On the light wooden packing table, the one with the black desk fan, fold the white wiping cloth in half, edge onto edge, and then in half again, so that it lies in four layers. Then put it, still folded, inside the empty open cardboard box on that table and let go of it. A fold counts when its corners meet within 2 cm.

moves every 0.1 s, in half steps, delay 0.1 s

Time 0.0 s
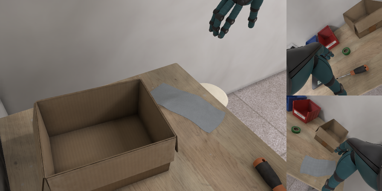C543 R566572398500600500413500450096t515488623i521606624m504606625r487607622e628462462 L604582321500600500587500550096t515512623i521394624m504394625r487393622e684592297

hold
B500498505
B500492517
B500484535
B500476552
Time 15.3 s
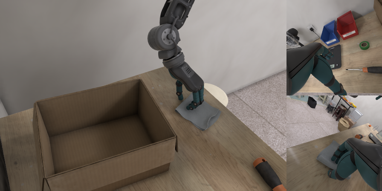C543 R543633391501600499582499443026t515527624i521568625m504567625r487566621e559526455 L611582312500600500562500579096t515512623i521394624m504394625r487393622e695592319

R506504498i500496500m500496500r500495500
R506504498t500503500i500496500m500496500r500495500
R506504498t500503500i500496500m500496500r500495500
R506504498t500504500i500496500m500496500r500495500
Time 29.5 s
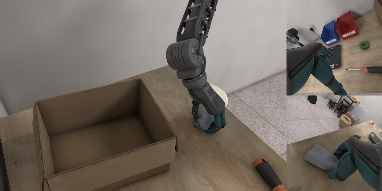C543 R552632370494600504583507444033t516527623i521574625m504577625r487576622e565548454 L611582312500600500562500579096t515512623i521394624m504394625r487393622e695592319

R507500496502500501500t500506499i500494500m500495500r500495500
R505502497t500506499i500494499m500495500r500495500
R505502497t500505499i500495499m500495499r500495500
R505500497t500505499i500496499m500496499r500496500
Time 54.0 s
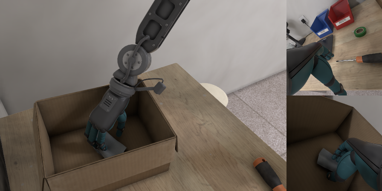C543 R486629347501600501433502426040t515519624i521574625m504575625r488575622e551517403 L611613312500600500562500579096t515512623i521394624m504394625r487393622e695623319

R500450500
R495436495
R491420488
R486408485e532450479
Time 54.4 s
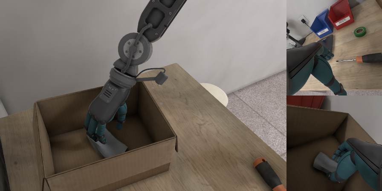C543 R486620347501600501433501426040t515519624i521574625m504575625r488575622e554510402 L611613312500600501562500579096t515512623i521394624m504394625r487393622e695623319

R482400480e529456492
R480400480e523466508
R480406480e516474512
R480414480e511482511
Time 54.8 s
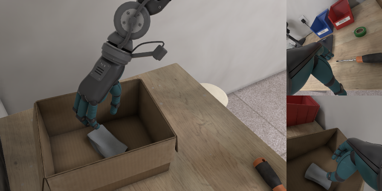C543 R483601343501600501433502426040t515519624i521574625m504575625r488575622e559501400 L611613312500600500562500579096t515512623i521394624m504394625r487393622e695623319

R482428480e508488506
R486444485e505494505
R492466492e502496501
Re501498502
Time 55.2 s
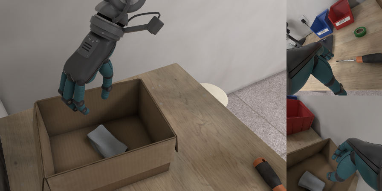C543 R480586340501600501433502426040t515519624i521574625m504575625r488575622e561498402 L611613312500600500562500579096t515512623i521394624m504394625r487393622e695623319

hold
hold
hold
hold
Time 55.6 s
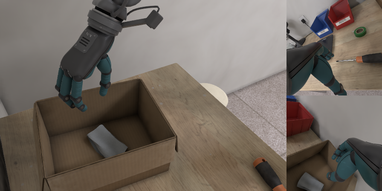C543 R480584339501600501433502426040t515519624i521574625m504575625r488575622e561498402 L611613312500600500562500579096t515512623i521394624m504394625r487393622e695623319

R501528504
R501556510502502499500
R501582518510504497500
R500588525516506498500e483530469
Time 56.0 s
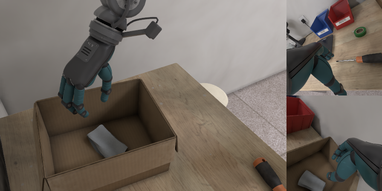C543 R480591341502600502432503426040t515519624i521574625m504575625r488575622e560500402 L611613312500600500562500579096t515512623i521394624m504394625r487393622e695623319

R501596529522506498500e483536467
R503598532522508498500e480540470
R501596535522508498500e480544470
R499590533520508497500e480546472
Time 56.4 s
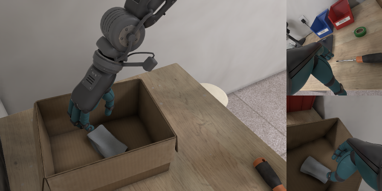C543 R480611347504599517429515431040t515519624i521574625m504575625r488575622e556507396 L611613312500600500562500579096t515512623i521394624m504394625r487393622e694623319

R497580526514504498500e480548479
R496566516e483542490
R494552508e486536493
R494536502e489528497
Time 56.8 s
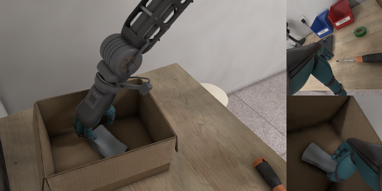C543 R479626352506597525428521434040t515519624i521574625m504575625r488575622e553516392 L611613312500600500562500579096t515512623i521394624m504394625r487393622e695623319

R498518499
hold
R500502500
Ri500501500
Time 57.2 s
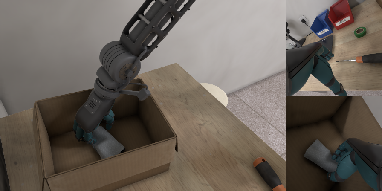C543 R479629352506597524428521434040t515519624i521574625m504575625r488575622e551520392 L611613312500600500562500579096t515512623i521394624m504394625r487393622e695623319

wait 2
Ri500502500
R502498499
R502484499
R501466496i500502501
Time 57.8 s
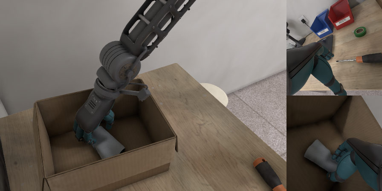C543 R479629352506597524428521434040t515519624i521574625m504575625r488575622e551520392 L611613312500600500562500579096t515512623i521394624m504394625r487393622e695623319

R499446488498500501500
R499432482494500502500i500499500
R501420473488496501500
R502410468482494501500
